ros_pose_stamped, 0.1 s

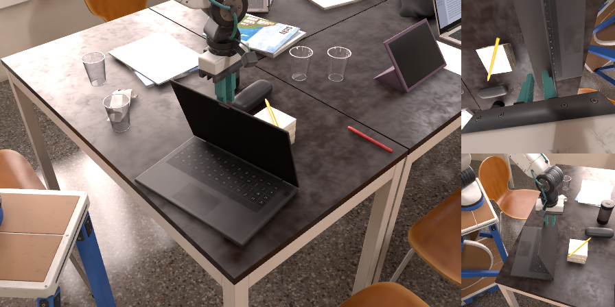R 533 -537 946, 0 0 -100, -82 58 0, 18. Camera -386 -624 1560, 76 7 -64, 7 -100 -2
pose: {position: {x: 0.5333, y: -0.5373, z: 0.9465}, orientation: {x: 0.460, y: -0.888, z: 0.002, w: 0.000}}
gripper: {position: 0.0182}

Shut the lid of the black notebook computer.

pose: {position: {x: 0.4984, y: -0.5140, z: 0.9273}, orientation: {x: 0.460, y: -0.888, z: -0.001, w: 0.001}}
gripper: {position: 0.0184}
